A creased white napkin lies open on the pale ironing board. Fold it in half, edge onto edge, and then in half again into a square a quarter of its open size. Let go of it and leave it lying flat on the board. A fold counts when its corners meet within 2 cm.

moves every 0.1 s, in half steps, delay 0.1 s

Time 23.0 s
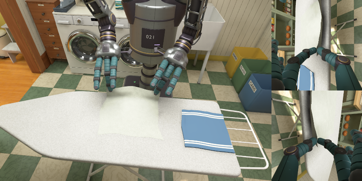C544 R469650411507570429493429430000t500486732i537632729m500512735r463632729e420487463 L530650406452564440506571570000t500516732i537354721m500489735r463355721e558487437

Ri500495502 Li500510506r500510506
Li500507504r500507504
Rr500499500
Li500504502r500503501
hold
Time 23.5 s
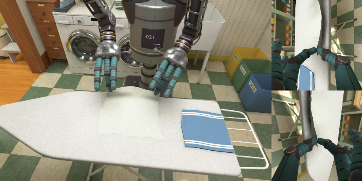C544 R469650411507570429493429430000t500486732i537625732m500512735r463624732e420487463 L530651406452564440506571570000t500516732i537369730m500489735r463370730e558487436

Li500503501r500503501
Lr500504501
Li500503501r500504501
Li500503501r500503501
Li500504501
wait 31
Le475506504
Le449510508
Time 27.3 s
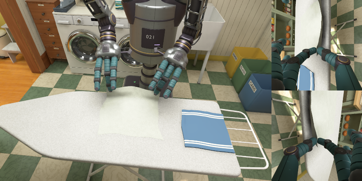C544 R469650411507570429493429430000t500486732i537625732m500512735r463624732e420487463 L530651406452564440506571570000t500516732i537376732m500489735r463376732e558487436

L500498503t500484493m500523489e434514513
R500496503 Lt500481492m500527487e430516514
Lt500479490m500531484e431518516
Lt500476488m500535481e431518516
R503492494501498501500 L501492499501498499500t500474487m500538479e430508526
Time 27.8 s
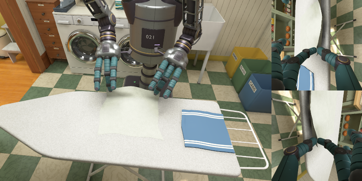C544 R469650412507570429493429430000t500486732i537625732m500512735r463624732e420487463 L530651406451564441506571571000t500516732i537376732m500489735r463376732e541490440

R500468467508492500500 L498470482510492498500t500471486m500542476e431460551
R496444439517486499500 L494446468521488498500e444410579
R494422421523482499500 L493422458527482497500e481370591
R498416417524478500500 L495418458530478497500e527358589
R499412415523476502500 L496414463530474497500e560364582
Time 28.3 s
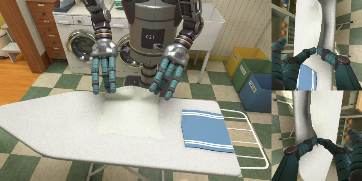C544 R468643402513576436499436424000t500487732i537625732m500512735r463624732e424471471 L529643401455571446501561579000t500515732i537376732m500490735r463376732e532475453

R500412414520474502500 L496414472530474500500e580378576
R502414418516472504500 L496414480528472502500
R505420423511470502500 L499420486526470502500
R512424427509468502500 L500422492521468503500
R517428428507468501500 L500426497519468506500
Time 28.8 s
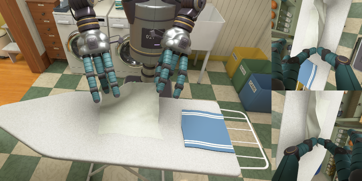C544 R469623381524586455520450416000t500487732i537625732m500512735r463624732e426458483 L528623394467583456479539590000t500515732i537376732m500490735r463376732e552446471

R524432432504466501500 L500430503517468508500
R531436436504466501500 L500432506516466509500
R536438443501464501500 L499434513513466509500
R537438447500464500500 L495438520510464509500
R541440456500464500500 L491442524509464508500
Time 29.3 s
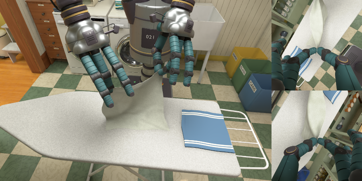C544 R475606365534590471547457422000t500487732i537625732m500512735r463624732e422464480 L528606394475588460450524583000t500515732i537376732m500489735r463376732e574434483

R546442456500462500500 L488442525507464507500
R552446458499462501500 L490446523507464507500
R555450461499462501500 L491450522506462505500e479482546
R559456465499462501500 L487456520504462504500e461486546
R561462469499462501500 L484462521503462503500e447488546
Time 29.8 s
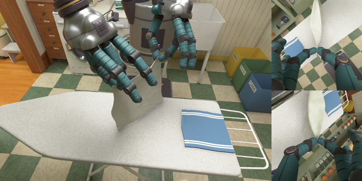C544 R485592355540590486571459442000t500487732i537625732m500512735r463624732e425473469 L526593400483590459424515563000t500515732i537376732m500490735r463376732e574427498

R560474473497462500500 L481472521502462504500
R563480476497462500500 L479480516500460503500
R561488480497462500500 L478486515500462500500
R559492483499464501500 L474490514500464500500
R521512495499476501500 L461510513500474500500
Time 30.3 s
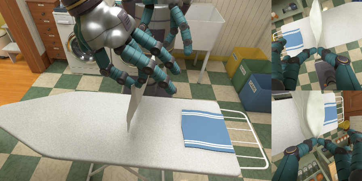C544 R501585348543590502587459473000t500487732i537625732m500512735r463624732e439487452 L521586405496590457405510530000t500515732i537376732m500489735r463376732e556425512

R476534508500490503500 L445534515t500472485
R436550517499500504500 L433550520
R426550519499502504500 L424548520
R419538521499502504500 L420538522
R416528523500500506500 L413530524
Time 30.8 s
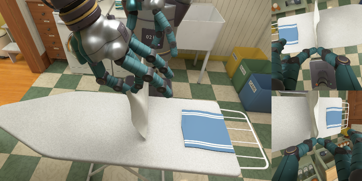C544 R493593349540592505590462480000t500487732i537625732m500512735r463624732e435490452 L508594408501590457403511521000t500515732i537376732m500489735r463376732e538430513

R413522524502500507500 L409524525e434532501
R413520524502500507500 L410524524e438532500
R413528521503500508500 L410528521e439536498
R415534522503500508500 L413534521e436540499
R419544521503500508500 L417544522e435544497
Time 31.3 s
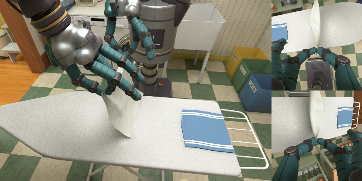C544 R471601355536593506592466479000t500487732i537625732m500512735r463624732e426490457 L486601413501590457403511522000t500515732i537376732m500490735r463376732e521438515

R424548520502500510500 L422548520e435548494
R430556520 L427556520e433554493
R436562517502500507500 L431562519e433558493
R438568517502500507500 L438570517e433562493
R445572515502500507500 L444574517e436566490
